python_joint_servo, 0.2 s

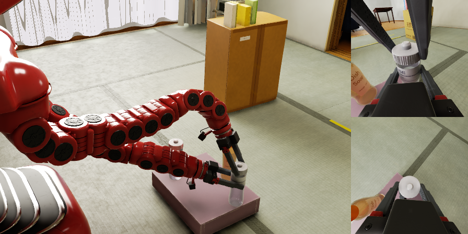R joints -10 27 3 5 -23 -29 59, 790 -231 247, 26 -39 -89, -83 -56 0, 56. L joints -27 19 -2 4 -18 -1 15, 793 -234 185, 81 -48 -34, -51 -86 0, 53. Torso joints 2. Camera -18 -1082 1100, 47 74 -49, 85 -53 1
right.servo_j([-0.174, 0.475, 0.053, 0.079, -0.404, -0.498, 1.034])
right.gripper.move(0.056)
left.servo_j([-0.470, 0.332, -0.040, 0.073, -0.308, -0.022, 0.266])
left.gripper.move(0.053)
torso.move(0.002)

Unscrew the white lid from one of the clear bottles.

right.servo_j([-0.174, 0.480, 0.052, 0.074, -0.406, -0.496, 1.038])
right.gripper.move(0.046)
left.servo_j([-0.463, 0.333, -0.044, 0.072, -0.309, -0.023, 0.263])
left.gripper.move(0.044)
